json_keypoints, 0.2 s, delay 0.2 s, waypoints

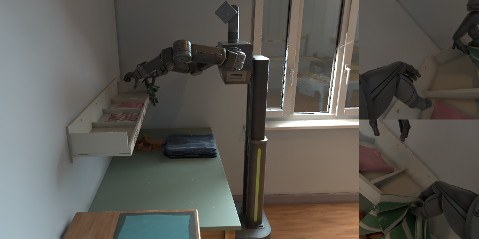R 593 -183 417, 26 1 -96, 96 5 26, 0, tips 14 30 105, 20 42 106, 5 41 106, -10 38 102, -24 87 86. L 673 6 478, 32 -38 -87, -55 67 -50, 56, tips 13 -5 104, 18 -74 105, 3 -74 105, -11 -74 102, -24 -76 91. Base. Camera 359 1938 867, 1 -95 -31, -100 -1 -2
{"right": {"points": [561.8, -185.1, 532.5, 583.6, -183.8, 414.1, 602.9, -182.8, 419.4], "thumb": [14.2, 29.7, 104.8], "index": [19.7, 42.4, 105.7], "middle": [4.6, 40.8, 106.1], "ring": [-10.5, 37.8, 102.4], "little": [-23.6, 86.8, 86.4]}, "left": {"points": [634.1, 51.8, 582.2, 651.4, 31.6, 459.1, 693.7, -19.5, 497.1], "thumb": [12.6, -4.7, 104.4], "index": [17.6, -73.6, 104.9], "middle": [3.2, -73.9, 104.9], "ring": [-10.7, -74.4, 102.4], "little": [-23.5, -75.8, 91.2]}, "base": [0.0, 0.0, 0.000]}

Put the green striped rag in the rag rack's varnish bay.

{"right": {"points": [588.1, -185.1, 527.3, 610.9, -184.1, 409.1, 630.1, -183.1, 414.5], "thumb": [15.6, 54.6, 93.5], "index": [15.6, 27.4, 98.6], "middle": [3.6, 33.3, 101.3], "ring": [-10.5, 37.6, 102.3], "little": [-23.5, 86.8, 86.3]}, "left": {"points": [634.3, 52.2, 582.3, 651.5, 32.0, 459.2, 693.8, -19.2, 497.4], "thumb": [12.5, -4.7, 104.4], "index": [17.6, -73.9, 104.8], "middle": [3.7, -73.0, 105.6], "ring": [-10.7, -74.2, 102.4]}, "base": [-0.3, 0.4, 0.000]}
